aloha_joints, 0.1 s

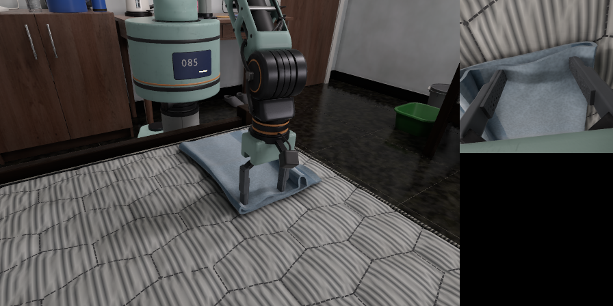R joints 9 81 -1 50 1 48 -8, 735 -120 571, 1 -1 -100, -3 -100 1, 79. Torso joints 29. Camera 1078 -413 914, -74 46 -50, 52 86 2
[0.157, 1.413, -0.021, 0.881, 0.019, 0.841, -0.140, 0.99, 0.029]

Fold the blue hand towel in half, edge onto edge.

[0.155, 1.419, -0.027, 0.876, 0.017, 0.843, -0.133, 1.00, 0.029]
